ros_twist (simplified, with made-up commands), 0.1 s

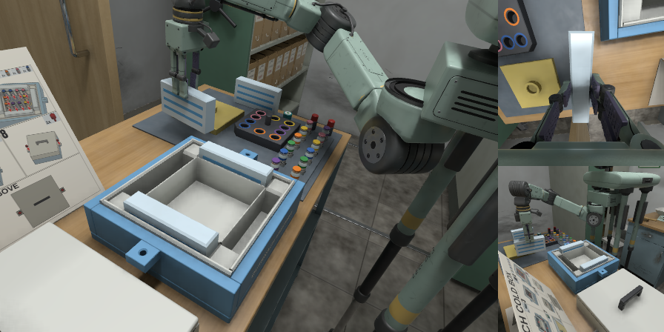R 715 6 967, 0 0 -100, 16 99 0, 33. Base. Camera 281 576 1260, 31 -75 -58, -87 -47 13

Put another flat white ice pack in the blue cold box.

twist: {linear: {x: -0.092, y: 0.177, z: 0.110}, angular: {x: 0.01, y: 0.01, z: -1.16}}
gripper: {position: 0.023}
cmd_vel: {linear: {x: 0.000, y: 0.000}, angular: {z: 0.00}}
